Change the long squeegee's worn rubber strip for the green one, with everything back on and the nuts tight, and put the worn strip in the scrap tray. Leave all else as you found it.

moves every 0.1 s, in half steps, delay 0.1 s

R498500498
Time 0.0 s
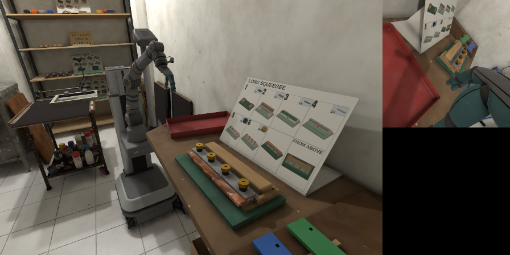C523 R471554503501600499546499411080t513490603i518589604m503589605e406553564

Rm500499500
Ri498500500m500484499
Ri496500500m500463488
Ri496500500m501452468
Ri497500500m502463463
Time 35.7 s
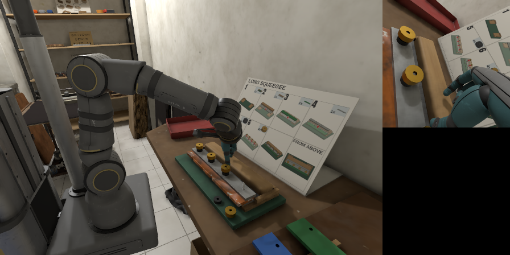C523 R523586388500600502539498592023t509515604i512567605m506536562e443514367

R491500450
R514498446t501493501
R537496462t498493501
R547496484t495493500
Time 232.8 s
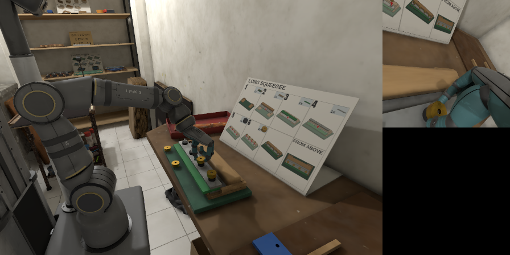C523 R506586389501600500586499449016t512511605i515544602m505537554e414527362

R544502467498494500500i503484491
R546502467
R546500467498496498500
R544500467500496498500
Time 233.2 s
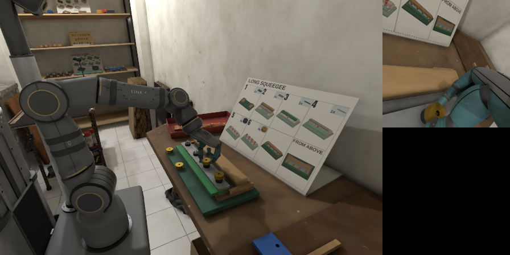C523 R511586386501600499588499452018t512508605i516540601m505538552e417526362

R542500469500494498500
R542500469t505545485
R542498467498496498500
R540496466498496498500
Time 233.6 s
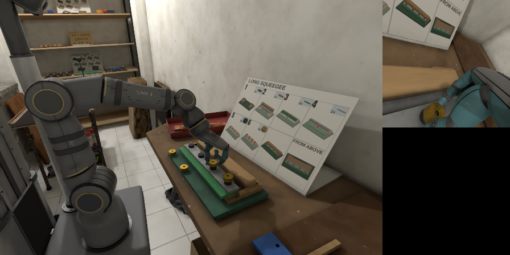C523 R516586382501600500589499455018t512507605i516539600m505538552e420526362

R536498470498496498500
R531498473
R522498479500498498500
hold
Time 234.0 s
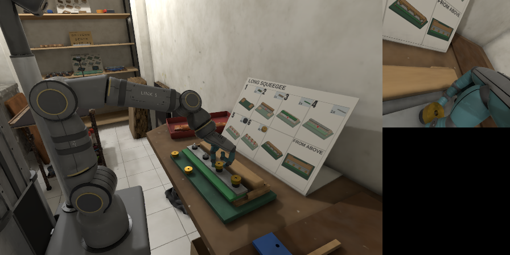C523 R520586380501600499590499457018t512507605i516539600m505538552e423525362

hold
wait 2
R502500498500500500500
hold
R505500497
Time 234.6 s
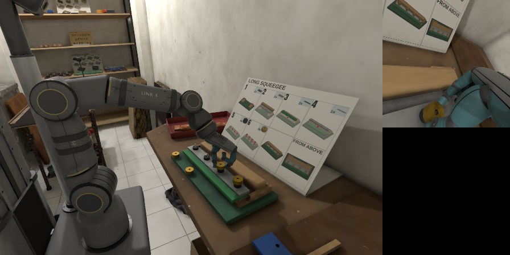C523 R521586379501600500590499457017t511509605i516541601m505538552e423525362

Rt505542486i502485491
hold
R502500498
hold
hold
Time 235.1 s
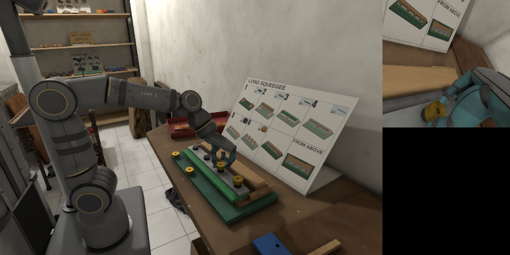C523 R520586380501600500590499457016t510511605i515543601m505538552e423525362

Rt507540487i503483490
hold
R502500498
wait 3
R505500495t507536489
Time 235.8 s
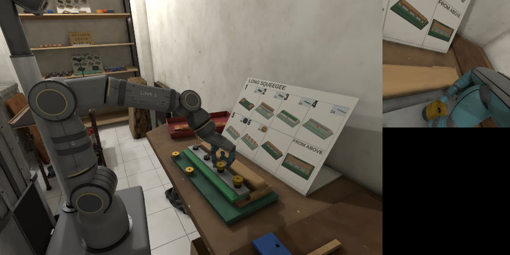C523 R520586380501600500590499457015t510513605i514545602m505538552e422525362

R510500490500502500500t503518497i502491496
R515500484500506500500t500499500i500499500
R508500489i500501500
R498502498t500501500i499504501
R488502510500496500500t499503500
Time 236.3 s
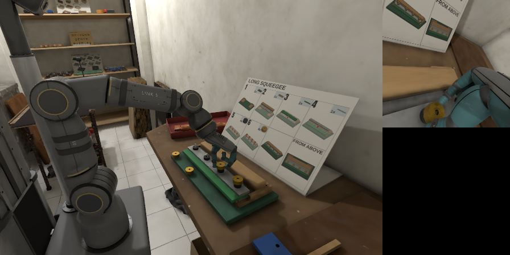C523 R521586379501600500590499456021t511507605i515543601m505538552e423525363

R483502515500484500500t499501500i499505501
R488500512500460500500t501498499i499513502m500500502
R495500507500436500500t502500499i499517502m500499506
R499498504500416502500t502502500i499518502m500500505
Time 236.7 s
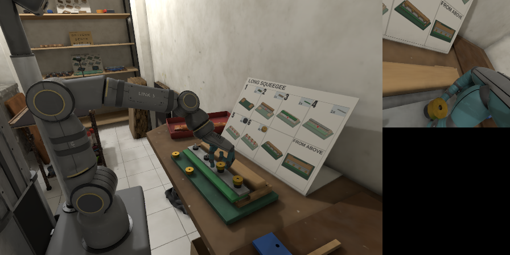C523 R519586381502600500593498463024t510508605i513552603m505538553e421526362

R502498502500404500500t502503500i500510501m500500505
R502498500500398500500t501503500i500503500m500500505
R502498498500394500500i500499500
R502498498500394500500
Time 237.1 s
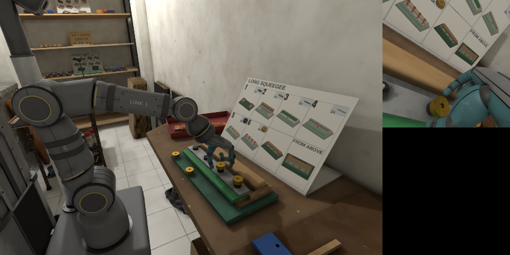C523 R518586381501600500600499505030t512510605i513568605m505537558e418526356

R502500498502394500500m500500502
R502500498502394500500
R502500498502398500500
R504498499502414498500
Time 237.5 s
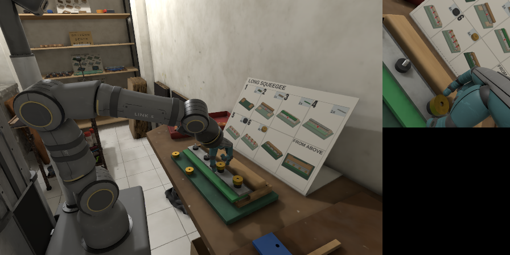C523 R517586380499600500575500566028t512511604i513567605m505537562e425526352

R504498501500434498500
R502498500500460498500
hold
hold
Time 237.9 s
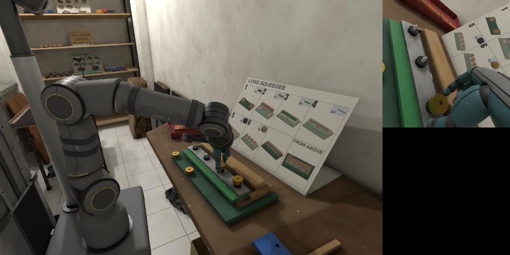C523 R517586380500600501541499591028t512511604i513567605m505537563e434525358

hold
hold
R498498500500502500500t500503500i500497500
R496498501502504500500t500508500i500492500
Rt500512500i500488500
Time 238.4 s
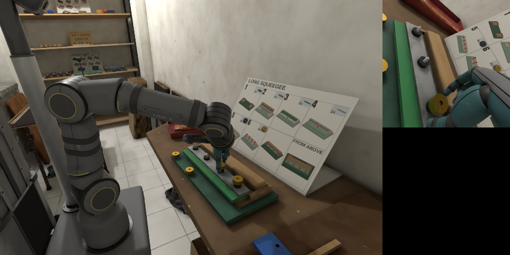C523 R517586380500600501539499592027t512512604i513566605m505537563e434525358

Rt500511500i500488500
Rt500510500i500490500
Rt501502499i501496499
Rt502512496i503486495m500500498
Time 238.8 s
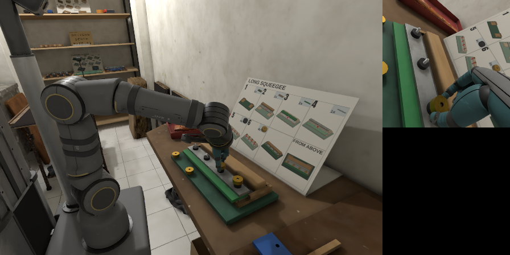C523 R516586380500600502540498592013t512521605i512557606m505537563e434525357

R502502498500506502500t503521492i504477490m500500497
R500502498500530502500t503525491i504475489
R500500498500558500500t503525491i504475490m500500497
R500500498500578500500t503525491m500500497
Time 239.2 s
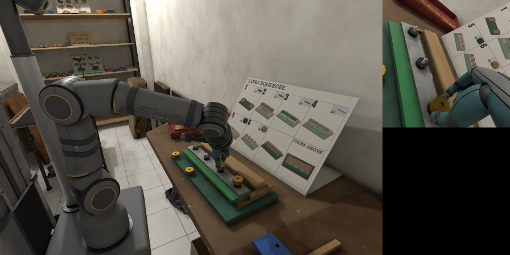C523 R516586380499600501544499590011t512522604i513555605m505537560e433525357

R500500500498588498500
R500500500498590498500m500500497
R502502500500592498500
R502502500500592498500
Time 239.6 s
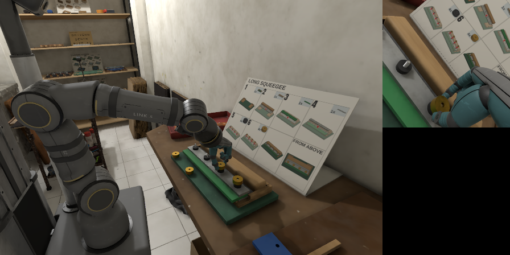C523 R516586381500600501583500555011t510523604i512555605m505537557e423526351

R502500498500592500500t507525491m500500498
R502500498500592500500
R502500498500590500500
R502500498500574498500m500501498
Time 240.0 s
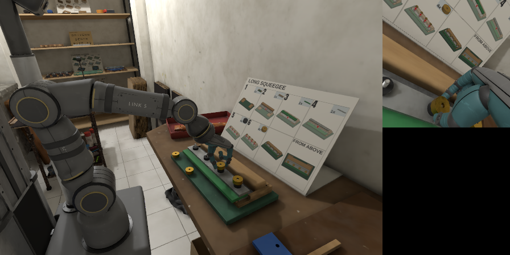C523 R517586382500600501599499513011t508523604i512555605m506537555e418526356

R502500502498556498500
R501500504498540498500t511524491
R501500504500534500500
R501500504500532500500
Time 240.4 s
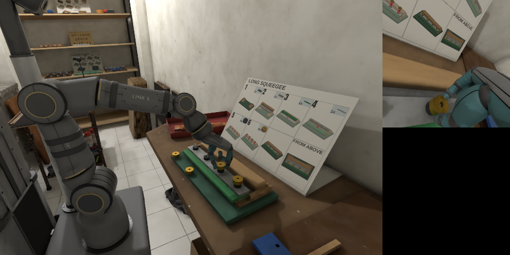C523 R518586381502600500597498475009t506524603i513554605m506538553e418526361

R502500500500496500500t514524491
hold
Rt516524491
hold
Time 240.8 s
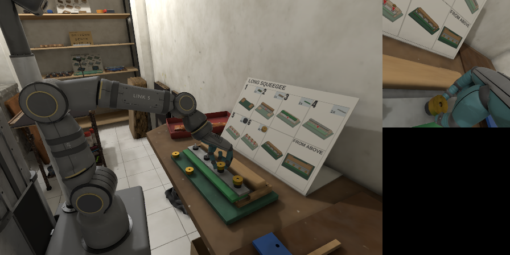C523 R518586381502600499596498473009t506524603i513553605m506538553e418526361

hold
R502500500500500500500
hold
Rt514525490i504479491
hold
Rt512522492i503482493
R503500505502502500500t505509498i501492498
R503500507502504500500t499500500i499500500
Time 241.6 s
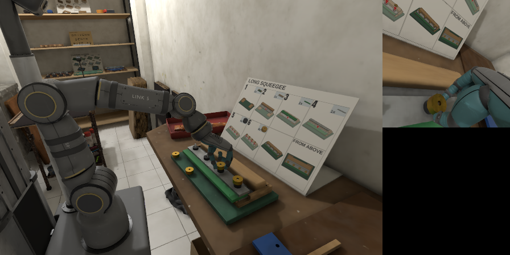C523 R518586380502600499597498475009t509524604i513553605m506538553e418526361

R501500508t500499500i500501500
R501500506t501499500i500502500
R501500504500502502500t502498500i500502500
R502498502t503496500i500504500
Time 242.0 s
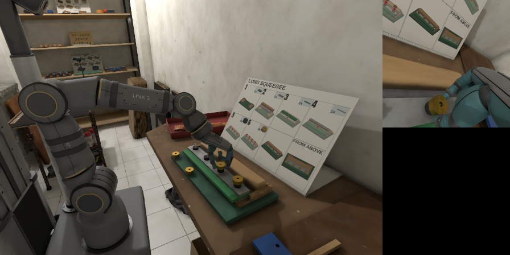C523 R518586381502600500596498473013t506521604i513556605m506538553e418526361

R500486502500498500500t505491500i500509500m500499504
R498468502500492500500t505492500i500508500m500500505
R487466504502464500500t503495501m500500505
R476474508502428502500t502499501m500500505
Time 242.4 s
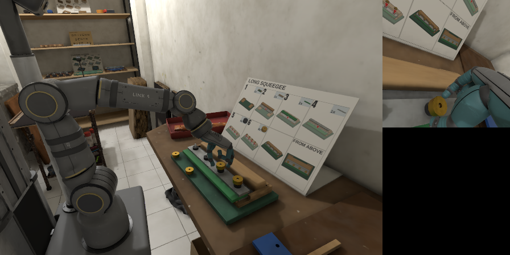C523 R517584381502600499596498474023t511514604i513563605m506537556e418526361

R465488514502398500500m500499504
R458494517502382500500m500499504
R456498517502376500500
R456500517502374500500
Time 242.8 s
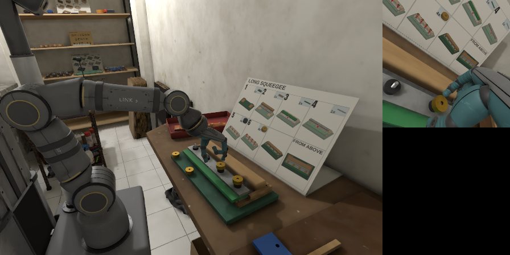C523 R512581383501600500598499521025t513513605i513565605m506537561e412528354

R456506519502374500500
R456514519502372500500e554504447
R458522519502372502500e567500465
R458528519502372502500
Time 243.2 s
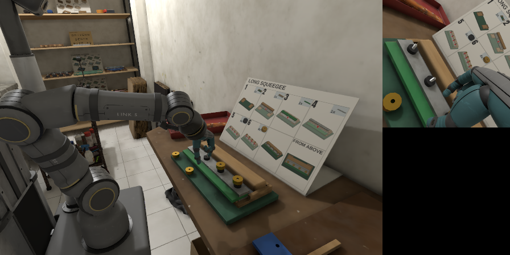C523 R503582385500600501560499580025t513513605i513565605m506537562e416529342

R458532519502376502500
R460536521502380500500
R469538517502402500500
R478540512500430500500
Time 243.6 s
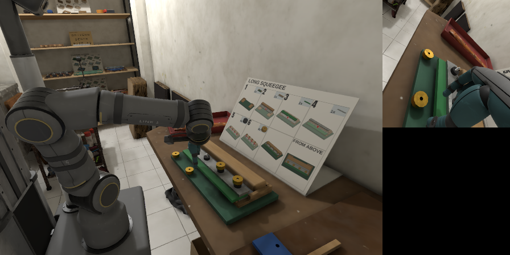C523 R496587387499600501493499600025t513513605i513565605m505537562e429528342

R489532506500460500500
hold
hold
hold
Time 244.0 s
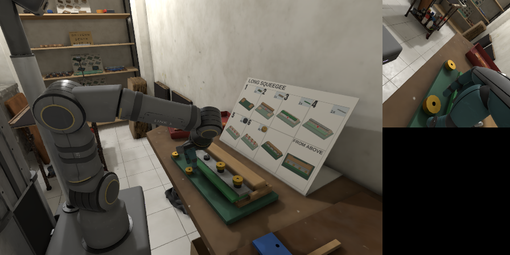C523 R494592389498600501462498593025t513513605i513565605m505537562e434527350

hold
R497510504500494500500t500502500i500498500
R493520505500488500500t500506500i500495500
R493524507500486500500
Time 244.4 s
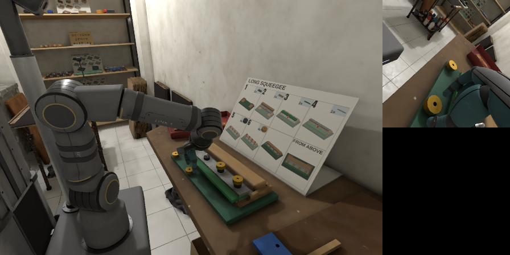C523 R494593389498600501461498592025t513513605i513565605m505537562e435527350

R495520503500490500500t500506500i500495500
R500512502500494500500t500505500i500495500
Rt500502500i500495500
Rt500499500i500495500
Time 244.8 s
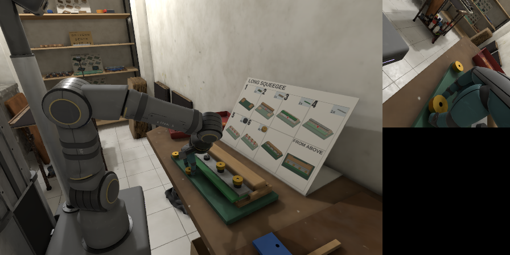C523 R493596390498600501455498589015t513520605i513558605m506537562e436526354

Ri500495500
Rt500504499i500498499
Rt501509498i501494498m500500499
Rt501512498i502493498m500500497
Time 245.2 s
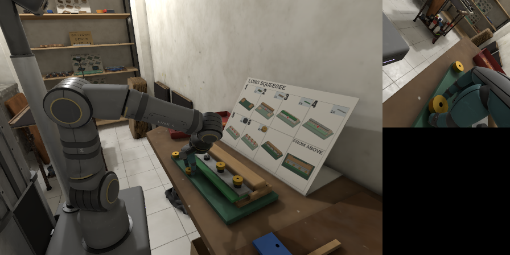C523 R493597390498600501454498589014t513519605i513555606m506537562e436526354

R500498498i501492498
R500484498t500509498m500500497
R502468498i501491498m500500497
R515452507500502500500
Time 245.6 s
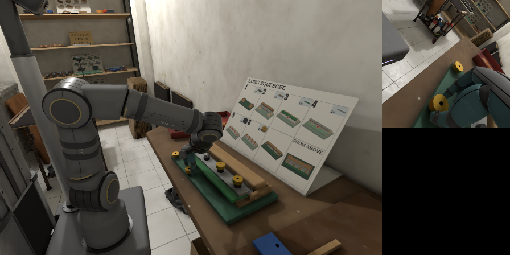C523 R493596390498600501454498589012t513522605i513556605m506537559e436526354

R530442515500506500500m500500497
R550434527500508500500
R563432537500510500500
R568450540500508500500t501508498m500500498
